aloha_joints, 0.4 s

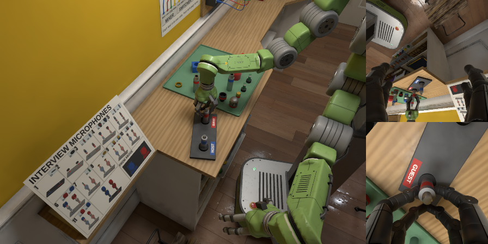R joints -26 14 14 67 140 118 132, 496 4 70, 0 0 -100, 83 56 0, 18, tips 19 -17 146, 18 18 146, -18 4 146, -18 -6 146. L joints 69 -7 58 50 134 162 -101, 304 503 181, 26 -43 -87, 85 52 0, 126, tips 18 74 147, 18 -74 147, -18 -74 147, -18 74 147. Torso joints 835. Base. Camera 435 830 946, 12 -64 -76, -98 -20 0
[1.208, -0.122, 1.014, 0.872, 2.343, 2.829, -1.764, 1.00, 0.018, 0.074, 0.147, 0.018, -0.074, 0.147, -0.018, -0.074, 0.147, -0.018, 0.074, 0.147, -0.451, 0.251, 0.250, 1.168, 2.449, 2.054, 2.305, 0.15, 0.019, -0.017, 0.146, 0.018, 0.018, 0.146, -0.018, 0.004, 0.146, -0.018, -0.006, 0.146, 0.835, 0.000, 0.000, 0.000]

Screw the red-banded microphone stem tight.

[1.207, -0.120, 1.011, 0.872, 2.343, 2.829, -1.763, 1.00, 0.018, 0.074, 0.147, 0.018, -0.074, 0.147, -0.018, -0.074, 0.147, -0.018, 0.074, 0.147, -0.452, 0.242, 0.234, 1.199, 2.443, 2.066, 2.616, 0.03, 0.019, 0.002, 0.138, 0.017, -0.006, 0.136, -0.018, -0.020, 0.131, -0.018, 0.018, 0.132, 0.835, 0.000, 0.000, 0.000]
